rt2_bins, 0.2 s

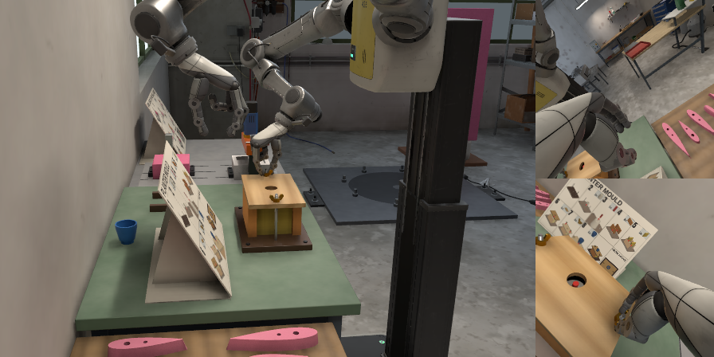R 364 -126 946, 0 0 -100, 98 18 0, 5, tips 16 35 134, 19 62 135, 7 49 67, -11 47 60. L 526 410 1204, 0 0 -100, 100 3 0, 36, tips 14 -25 134, 25 -77 136, 7 -77 135, -11 -44 71. Base. Camera 564 1466 1448, -12 -94 -31, -99 12 1

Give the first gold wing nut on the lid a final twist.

0 128 128 128 127 128 103 255 128 128 128 128 128 128 128 128 128 128 128 128 128 128 128 128 128 128 164 128 128 128 128 128 128 128 128 128 128 128 128 128 128 128
